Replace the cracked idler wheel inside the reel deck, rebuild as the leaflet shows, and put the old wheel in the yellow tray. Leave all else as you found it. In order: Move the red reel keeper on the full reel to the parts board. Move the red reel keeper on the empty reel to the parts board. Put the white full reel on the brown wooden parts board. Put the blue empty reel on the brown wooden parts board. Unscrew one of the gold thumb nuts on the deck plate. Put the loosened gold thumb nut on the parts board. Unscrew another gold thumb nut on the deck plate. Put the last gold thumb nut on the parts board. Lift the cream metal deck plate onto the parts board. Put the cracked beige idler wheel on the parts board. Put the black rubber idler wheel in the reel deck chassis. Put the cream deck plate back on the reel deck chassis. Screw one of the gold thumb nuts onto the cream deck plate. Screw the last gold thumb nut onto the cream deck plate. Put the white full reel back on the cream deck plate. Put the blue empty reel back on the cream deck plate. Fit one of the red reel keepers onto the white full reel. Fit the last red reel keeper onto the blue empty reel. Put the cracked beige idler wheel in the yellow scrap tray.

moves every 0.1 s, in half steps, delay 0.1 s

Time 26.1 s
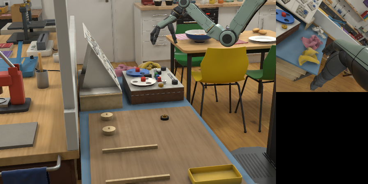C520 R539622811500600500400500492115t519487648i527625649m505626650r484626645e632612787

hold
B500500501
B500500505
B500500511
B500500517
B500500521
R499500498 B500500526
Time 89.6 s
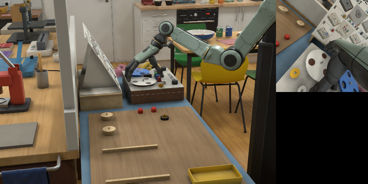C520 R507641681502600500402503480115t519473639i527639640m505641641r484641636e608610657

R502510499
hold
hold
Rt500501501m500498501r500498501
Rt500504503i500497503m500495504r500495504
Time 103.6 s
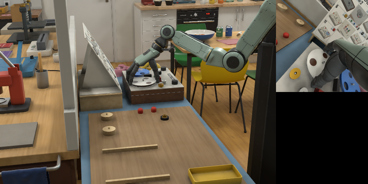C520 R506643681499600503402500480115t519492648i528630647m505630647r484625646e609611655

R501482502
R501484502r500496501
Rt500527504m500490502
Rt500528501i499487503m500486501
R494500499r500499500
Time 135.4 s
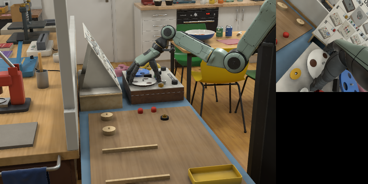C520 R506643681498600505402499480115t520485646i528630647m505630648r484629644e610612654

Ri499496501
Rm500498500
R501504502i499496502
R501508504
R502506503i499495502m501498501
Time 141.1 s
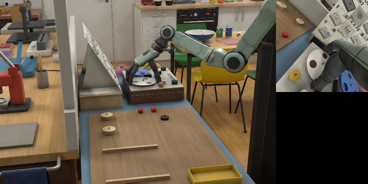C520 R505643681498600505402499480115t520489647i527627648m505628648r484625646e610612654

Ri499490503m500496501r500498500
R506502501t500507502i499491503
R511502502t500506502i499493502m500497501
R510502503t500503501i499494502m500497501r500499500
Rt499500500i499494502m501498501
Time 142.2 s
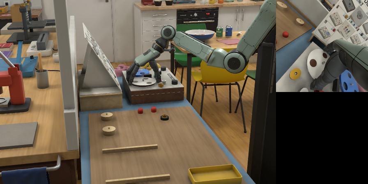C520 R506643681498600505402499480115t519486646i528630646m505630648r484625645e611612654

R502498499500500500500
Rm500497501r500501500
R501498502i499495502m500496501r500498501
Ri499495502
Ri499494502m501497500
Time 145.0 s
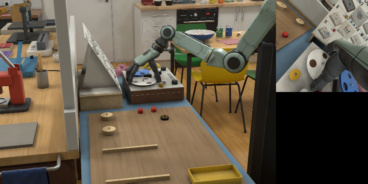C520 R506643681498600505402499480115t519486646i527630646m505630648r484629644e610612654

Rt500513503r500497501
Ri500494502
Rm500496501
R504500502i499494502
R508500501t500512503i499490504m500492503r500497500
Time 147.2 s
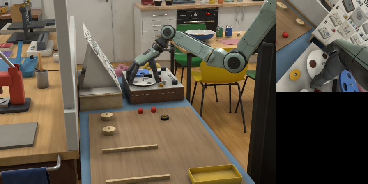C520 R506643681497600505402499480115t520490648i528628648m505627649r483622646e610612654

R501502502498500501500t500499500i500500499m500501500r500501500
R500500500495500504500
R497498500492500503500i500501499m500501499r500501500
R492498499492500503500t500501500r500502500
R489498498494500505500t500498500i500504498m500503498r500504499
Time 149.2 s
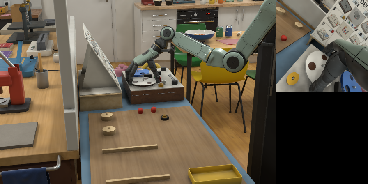C520 R504643680494600499402494480115t520484645i527621650m505621650r484617645e610611656

Rt501552503i499473504m501486501r500497501
Ri499471504m501483500r500490501
hold
Rr501492501
Rr501496501
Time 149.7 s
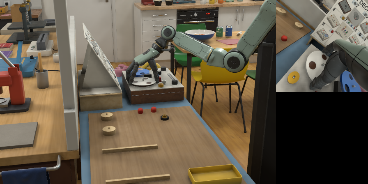C520 R504643680494600499402494480115t522487647i528621650m505622650r483616645e610612656

R497502500
R497498500t498549502r501493501
R497494500
R500490500
R500490500i497472503r500499500
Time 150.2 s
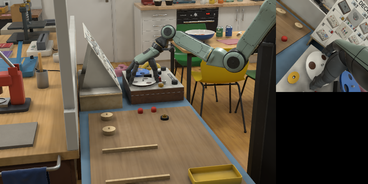C520 R506641681494600499402494480100t521492648i527608653m505613650r485611646e610612656

Rt500548501i499480500m500487499r499496500
R482504499502498499500t501551499i500480496m500491499
Rt501550497i500481496m500493499r500495500
Ri500484496r500495499
Rt499548498i500492498m500501500
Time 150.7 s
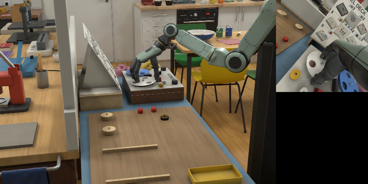C520 R507640681493600499402493480077t523498650i526590651m506598649r484606646e611612656

R483502498t499527501i500509500m500512500r500508499
R485500497t498497498i500533497m500525498r500525496
R485498497t501476491i501542494m500538492r500530493
Rt499474488i501540488r500521494
Rt502476487i501521491m500517494r500514494
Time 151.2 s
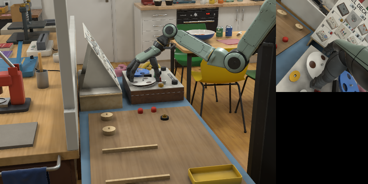C520 R505640680494600499402494480115t523479643i527632644m505635643r484634640e611612656

R503498500t495492494
Rt497499499
hold
hold
R499502498
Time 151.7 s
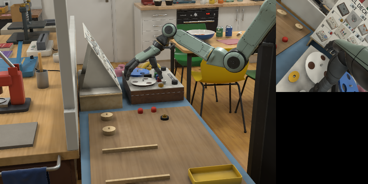C520 R505640680494600499402494480115t519471638i528641639m505641641r484641636e610612656

R494512499502500499500
R488522501504500499500
R491518502
R497508502
hold
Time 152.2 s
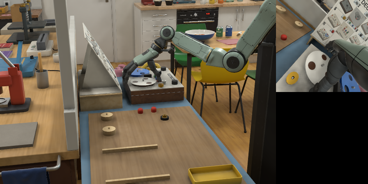C520 R503643681495600501402495479115t520471638i528641639m505641641r484641636e610611655

hold
R502500499t500502501i500499501m500498501r500498501
Rt500505504i500495504m500494504r500495504
Rt500508506i500492506m500491506r500492506
Rt500510507i500489507m500490507r500490507
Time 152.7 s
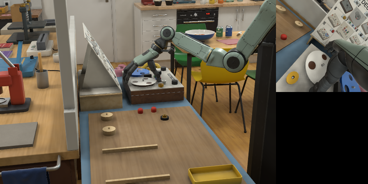C520 R504643681495600501402495480115t519476641i528637643m505635645r484636640e610611655

Rt500509505i500489506m500489505r500489506
Rt500501500i500489505m500489503r500489503
Rt500494495i500489503m500489501r500489501
Ri500489502m500490501r500489500
Ri500491500m500495500r500495500
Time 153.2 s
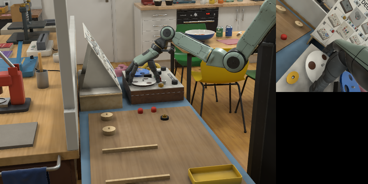C520 R503643681495600501402495480115t520475641i528619650m505619650r484618645e610611655

Rt500509503i499500501m500502500r500500501
Rt500525508i499492503m500498501r500502500
Rt501539508i499482504m500492501
Rt501538506i499475504m500488501
Rm500487500
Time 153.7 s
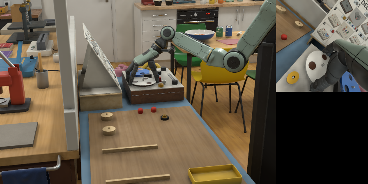C520 R504643681495600501402495480115t521485645i528622650m505621650r484618645e610611655

Rt499533503i498472504m501485500
Rt497533502
Rt496533502
hold
R496506501502500499500t495532502r500493501
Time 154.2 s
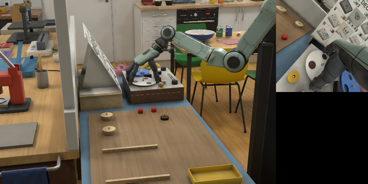C520 R504643681495600501402495480115t522486647i528622650m504621650r484619645e610611655

R498506501
Rt494532501i498470504m502484500r501495501
hold
hold
R500502503t493531501r500494501
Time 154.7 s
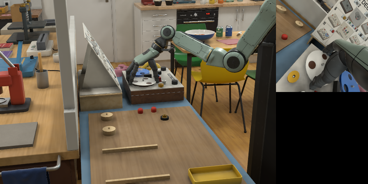C520 R505643681496600502402496480115t522487647i528623650m505622650r484618646e610611655

R500496500
R498490501
R500484503500500500500t493529501i498469504r501494501
R500490503
Rt504526499i498469500m500467496r500497500
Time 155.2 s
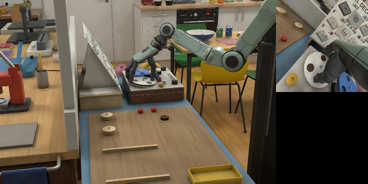C520 R503640680496600502402497479087t515508648i528614652m506615650r484613646e608610656

Rt506529498i499465495m500472497
Rt505519500i499472496m500476498r500500499
Rt502501500i499486497m500492499
R508508504t499481502i498495499m500513501r500508498
R504504502t500459499i498518496m500531499r500518495
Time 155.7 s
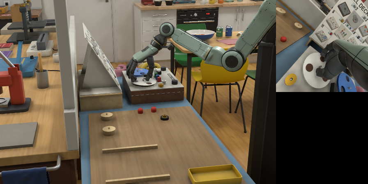C520 R503639680495600502402496479052t520527648i528604650m505592648r484614645e608610656

Rt499449493i499534490m500545494r500525492
R503506500t502458489i500533490m500536493
Rt499474488m500522493r500512495
Rt497491495m500508497
Rt500499499
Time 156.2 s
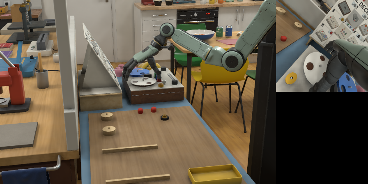C520 R504640681496600502402496480115t518470638i527640640m505641641r484641636e608611656

hold
R500500500497500500500t502502501i500499501m500498501r500499501
R500502500492500499500t500503501i500499500
R500508503486500498500t500510504i500495502m500496501
R500514503489500498500t500502501i500499500m500499500
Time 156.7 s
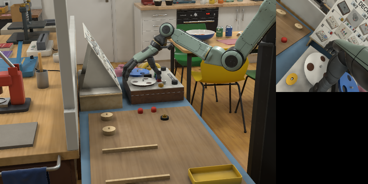C520 R504640680497600496402496480115t519475640i527638640m505639642r484640637e608610657

R500516500492500499500t500507503i500497502m500498501
R502512499t500511504i500494503m500496501
R502506499t500496499i500502500m500502500
Rt500491497m500503499
Rt500490496
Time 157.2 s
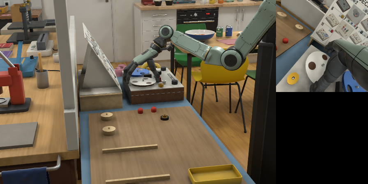C520 R504643680497600492402496480115t519476641i527637642m505638642r484640637e608610658

R500502500t500499500i500499501m500498501r500498501
Rt500506504i500494504m500494504r500494504
R500500500t500510506i500491506m500491506r500491506
Rt500511506i500490506m500490506r500490506
Rt500509504i500489505m500489504r500489505
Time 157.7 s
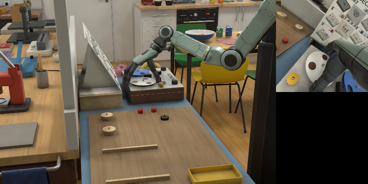C520 R504643680497600492402496480115t519480645i527630647m505630648r484631643e608610658

Rt500502500i500489503m500489502r500489502
Ri500489501m500489501r500489501
Ri500495501m500490501r500490500
Rt500518505i500496502m500498501r500497500
Rt500534507i499489504m500495501
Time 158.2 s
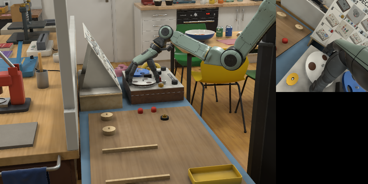C520 R503643680497600492402495480115t520481645i527619650m505619650r484616645e608610658

Rt501546506i499480504m500491501
Rt500542504i499478503m500489500r500494501
Ri499477503m501488500r500492501
Rt499541504
Ri498479503
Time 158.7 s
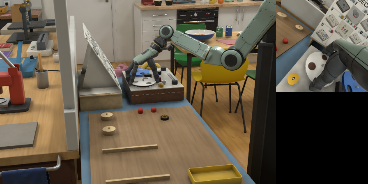C520 R504642680497600492402496480115t521484646i529619651m504621650r484616646e608610658

Rt497538504i498481503m501489500r500496500
Rt497533504i498485502m501491500r500497500
Rt497530504i498487502m501492500r501498500
Rt496527504i498489502m502493500r501499500
Rt496525504m502494500
Rt496523504i498490502r500498501
Rt496522504i498490502r500497501
Rt496521504i498491502r500496501
Rm501494501
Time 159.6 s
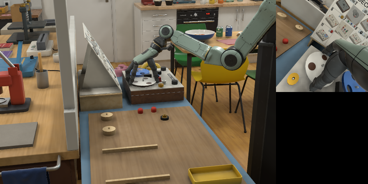C520 R504642680497600492402496480115t520483646i528620651m505621650r484616646e608610658

Rt498516503i499494501m500496500r500498500
R501504502503500500500t499506502i500498501m500499500r500499500
R504504502506500501500t500499500i500501500m500501500r500501500
hold
Ri500501500m500501500r500501500
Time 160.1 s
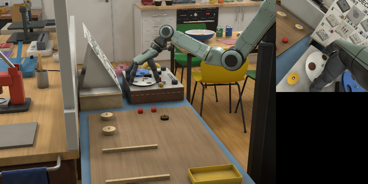C520 R504643680497600494402496480115t520481645i528622650m505622650r484617646e608610657

Rt500501500m500501500r500502500
Rt500499499i500503499m500503500r500504500
Rt500496498i499508496m500507498r500509499
Rt499495496i499517491m500510495r500514496
Rt499493496i499519489m500510494r500514494
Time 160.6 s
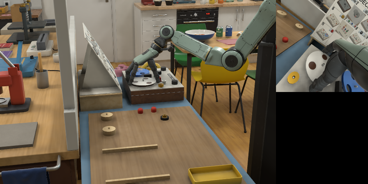C520 R504643680497600494402496480115t520478644i528626649m505628649r484625645e609610657

Rt499504502i500503499m500497502r500495501
R500500500t500502500i500484505m500490504r500488503
R499502498t500502500i500480507m500488504r500490504
Rt500502500i500485503m500490501r500493501
R500500500t500506503i500495501m500490500r500494500
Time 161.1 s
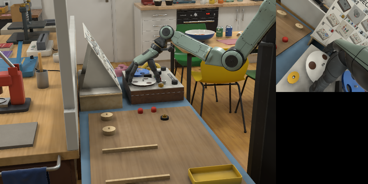C520 R504643680497600494402496480115t519478643i527621649m505623649r484622645e608610657

Rt500509505i500499501m500489501r500495500
Ri500496501m500499501r500495500
Rt500504500i500493501m500499500r500496500
Rt500506500i499492501m500497500r500499500
Rt499504500i499494501m500497500
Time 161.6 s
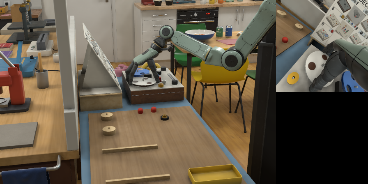C520 R504643680497600494402496480115t520481645i528619649m505620650r484615645e608610657

R504500502502500499500t499501501i500499500m500499500
R506500501503500498500t499499501i500501500m500501501r500501500
Rt500498500i500501500
Rm500501500r500501500
R503500500t500498499i500500501m500501500r500501500
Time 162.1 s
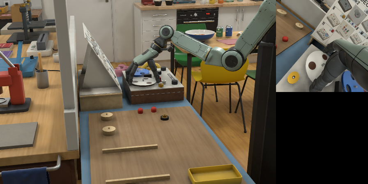C520 R504643680497600496402497480115t520480645i528622649m505622650r484617645e608610657

Rt500497498i500502501m500503500r500503500
Rt500495496i500507498m500509497r500506500
Rt500493496i499513494m500514494r500514497
Rt500496496i499512493r500516494
Rt499494496i500494503m500494503r500492501
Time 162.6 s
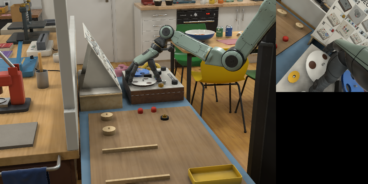C520 R505643681498600496402497480115t520473641i527633645m505634645r484629643e608610657

R500502500t500500499i500486506m500487506r500489503
Rt500505502i500485505m500487504r500491504
Rt500507504i500489502m500490501r500496501
Rt500507504i500502499m500502499r500494500
Rt500507504r500495500
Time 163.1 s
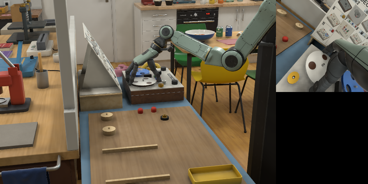C520 R504643680497600496402496480115t520477642i528621650m505621650r484620645e608610657

Rt500507504r500495500
Rt500505503r500499500
Rt500502501i500499501r500504500
Rt500513503i499492503m500497501
Rt500530505i499482504m500492501r500502500
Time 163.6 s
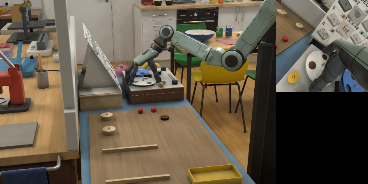C520 R504643680498600496402497480115t520482646i528624649m505626649r483619645e608610657

Rt501548503i499469505m501486501r500497501
Rt501550502i499466505m501486501r501495501
Rt500553502i498463502m501478500r501492501
Rt500557502i497461500
hold
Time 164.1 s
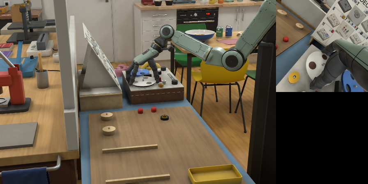C520 R505643680497600496402497480115t521486647i529621651m504622650r484618646e608610657

Rt500560503i497463500m501482501
hold
R501504502498500501500t499533505i498480502m501491500r500497500
R497506502496500505500t500503501i500498501m500499500r500499500
R495506504496500505500t500499499i500501500m501500500r500501500
